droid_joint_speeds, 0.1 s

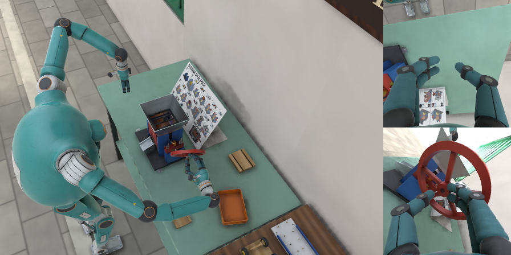R joints 46 48 -22 50 149 -92 -64, 526 -255 182, 5 100 7, 56 -8 83, 25, tips 0 -34 145, 12 8 149, -12 8 149. L joints 125 87 -125 115 -75 63 121, 407 337 173, 0 0 -100, 17 99 0, 30, tips 0 24 145, 12 -22 146, -12 -23 146. Torso joints 471. Base. Camera 53 -1087 1581, 31 55 -77, 89 -45 4

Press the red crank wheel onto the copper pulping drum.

[0.00, 0.00, 0.00, 0.01, 0.00, 0.01, 0.00, 0.91, 0.000, 0.000, 0.000, 0.000, 0.000, 0.000, 0.000, 0.000, 0.000, 0.00, 0.00, 0.00, 0.00, 0.00, 0.00, 0.00, 0.76, 0.000, 0.000, 0.000, 0.000, 0.000, 0.000, 0.000, 0.000, 0.000, -0.001, 0.000, 0.000, 0.00]
